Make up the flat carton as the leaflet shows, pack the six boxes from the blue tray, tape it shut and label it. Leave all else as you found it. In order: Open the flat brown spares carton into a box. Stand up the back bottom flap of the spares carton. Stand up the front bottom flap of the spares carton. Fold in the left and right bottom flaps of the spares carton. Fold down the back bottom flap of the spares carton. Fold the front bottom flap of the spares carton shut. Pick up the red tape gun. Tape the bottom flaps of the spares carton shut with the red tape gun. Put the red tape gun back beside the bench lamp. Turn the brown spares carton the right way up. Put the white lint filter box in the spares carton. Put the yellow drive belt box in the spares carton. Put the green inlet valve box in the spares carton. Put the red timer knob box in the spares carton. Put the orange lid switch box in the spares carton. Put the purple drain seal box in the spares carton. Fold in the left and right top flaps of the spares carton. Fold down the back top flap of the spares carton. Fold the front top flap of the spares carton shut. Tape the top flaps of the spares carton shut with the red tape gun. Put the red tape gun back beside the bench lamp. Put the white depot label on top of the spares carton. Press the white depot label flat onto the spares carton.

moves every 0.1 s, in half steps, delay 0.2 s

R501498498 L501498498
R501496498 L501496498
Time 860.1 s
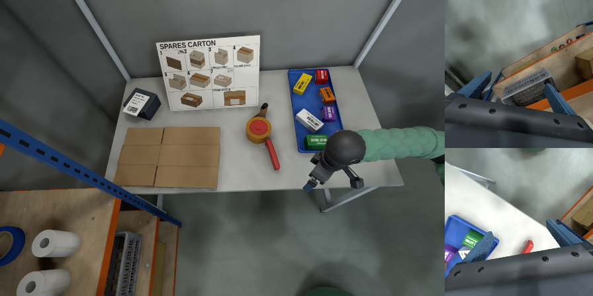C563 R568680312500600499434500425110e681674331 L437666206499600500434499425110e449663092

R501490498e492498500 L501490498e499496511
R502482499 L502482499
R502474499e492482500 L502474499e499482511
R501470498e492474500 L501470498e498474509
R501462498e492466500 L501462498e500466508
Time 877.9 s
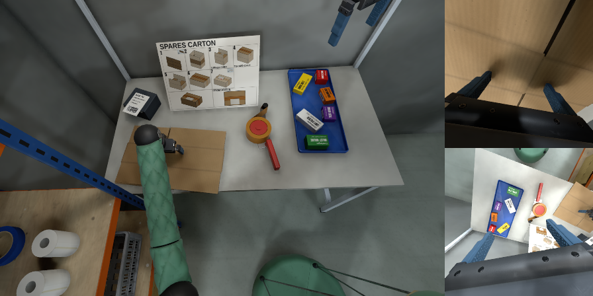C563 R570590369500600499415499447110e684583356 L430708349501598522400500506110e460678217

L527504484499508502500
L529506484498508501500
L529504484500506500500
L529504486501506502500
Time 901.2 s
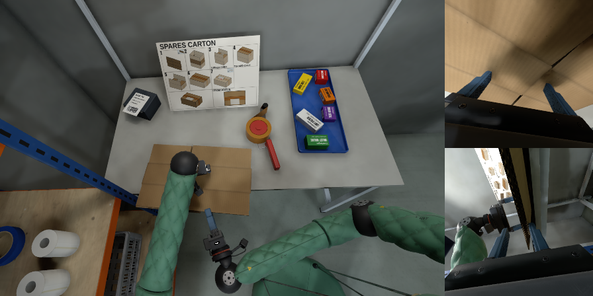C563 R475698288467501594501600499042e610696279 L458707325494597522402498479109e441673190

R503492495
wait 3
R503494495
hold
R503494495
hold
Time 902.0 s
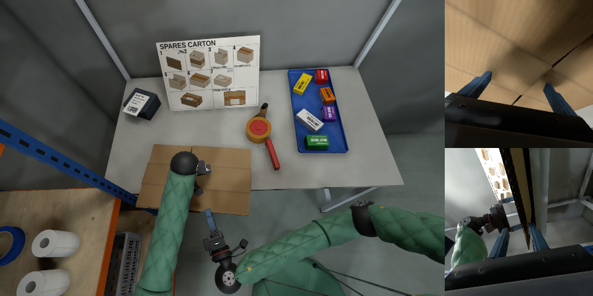C563 R475698287467501594501600499042e610696279 L458707325494597522402498479109e441673190

hold
hold
R503492495
hold
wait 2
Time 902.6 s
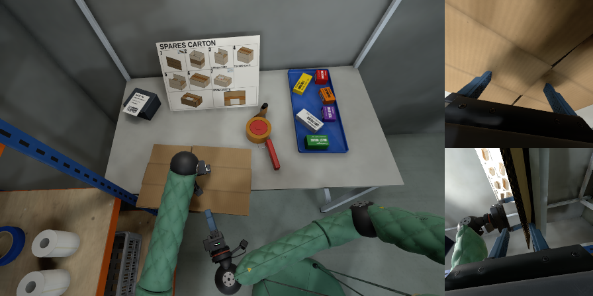C563 R475698287467501594501600499042e610696279 L458707325494597522402498479110e441673190

R503494495
hold
hold
hold
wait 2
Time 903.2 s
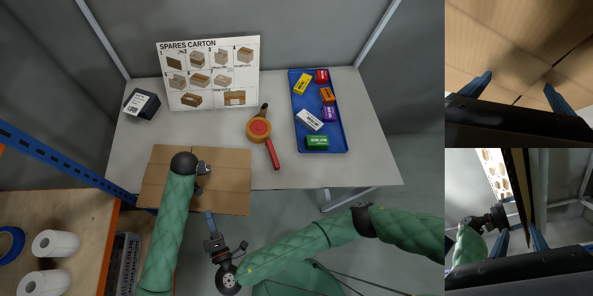C563 R475698286467501594501600499041e610696278 L458707325494597522402499479110e441673190

hold
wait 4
R503496503496500501500
R504496507492500502500
R506496513490500501500
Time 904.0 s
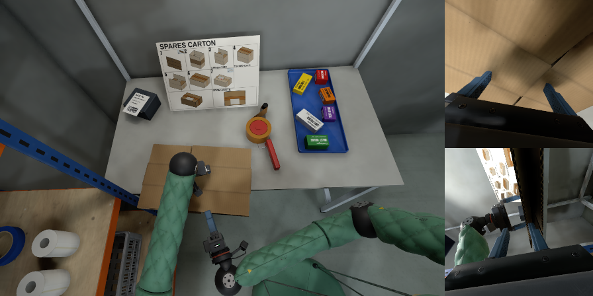C563 R475698286467501594501600499041e610696278 L458708324496597522402500479110e441673190

R509498516486500502500
R513500517484500502500
R517498516484500502500
R520498513484500502500
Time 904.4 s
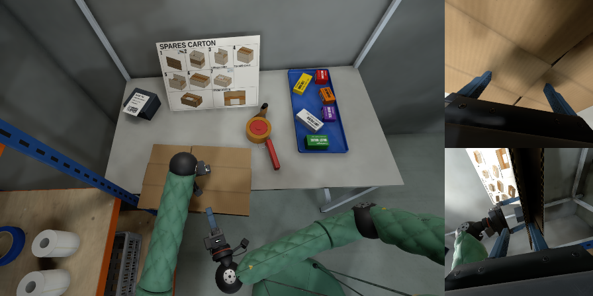C563 R476699289467512594499599487041e613697278 L458708325496597522402500479110e442673190

R520496513486502502500
R520496513486502502500
R520496513486500502500
R520498513486500502500e515500508
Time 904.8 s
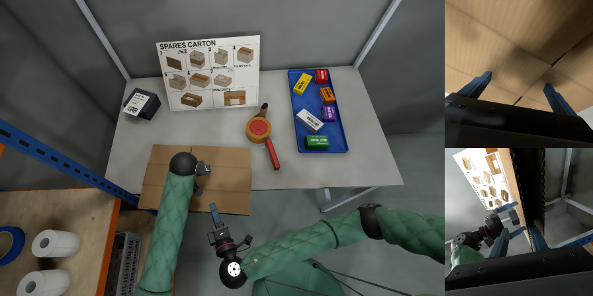C563 R479699291467521592498597477041e616697277 L458708325496597522402500479110e442673190

R520500513488502501500
R520500513
R522500511498500501500
R521500509
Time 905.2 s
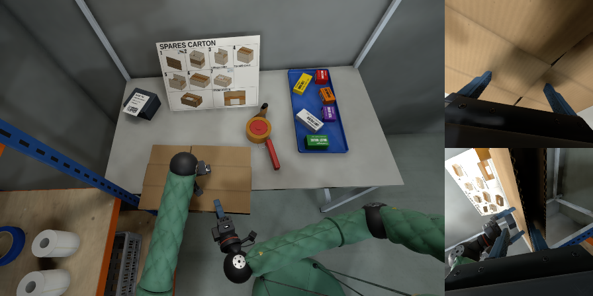C563 R483699294467530589497594467041e621698278 L458708325496597522402500479109e442673190

R521500509
R519500509
R515500508498500501500
R512498507
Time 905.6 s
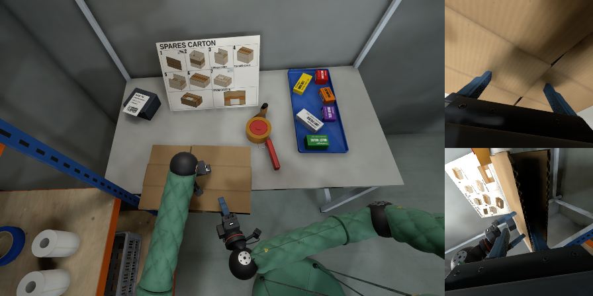C563 R486700296466530589497594467041e625698279 L458708325496597522402500479109e442673190

hold
R505496503
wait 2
R504498501500502500460
hold
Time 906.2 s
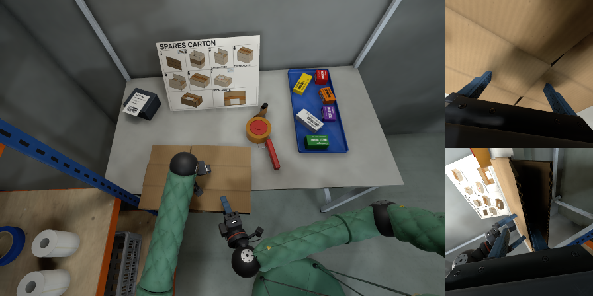C563 R488700297466531589497594466041e627697279 L458708325496597522402500479109e442673190

R504496501500500500500
hold
R503488503
hold
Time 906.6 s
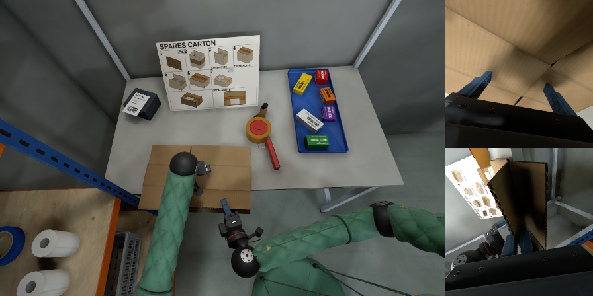C563 R488701297467532589497594465005e627698279 L458707325495597522402500479109e441673190

R502492501
R504496499
R504500499
R503502497
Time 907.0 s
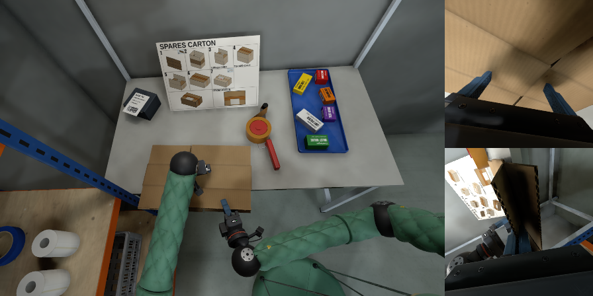C563 R488702297466534588498593463003e627698279 L458707325495597522402500479109e441673190

R503504497
R503506495e495498505
R503506495
hold
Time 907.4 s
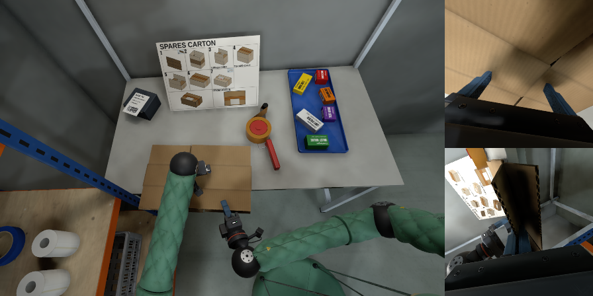C563 R488703296466532589498594465003e627698278 L458708325496597522402500479109e441673190

hold
hold
L501494496
R503502497 L498474494
